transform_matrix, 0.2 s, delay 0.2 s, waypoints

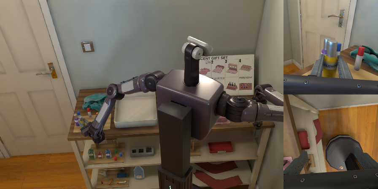R 359 -256 145, 0 0 -100, -81 -58 -1, 110. L -92 758 72, 25 97 0, 97 -25 0, 30. Base. Camera -945 -507 1440, 60 50 -63, 58 -81 -9
right matrix: 0.582 -0.813 0.004 0.359 -0.813 -0.582 0.003 -0.256 0.000 -0.005 -1.000 0.145; gripper: 0.110
left matrix: -0.002 0.969 0.245 -0.092 0.000 -0.245 0.969 0.758 1.000 0.002 0.000 0.072; gripper: 0.030
base: 0.000 0.000 0.000

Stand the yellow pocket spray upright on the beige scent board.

right matrix: 0.582 -0.813 0.005 0.359 -0.813 -0.582 0.003 -0.256 0.000 -0.006 -1.000 0.145
left matrix: -0.002 0.970 0.245 -0.091 0.001 -0.245 0.970 0.757 1.000 0.002 0.000 0.070; gripper: 0.020
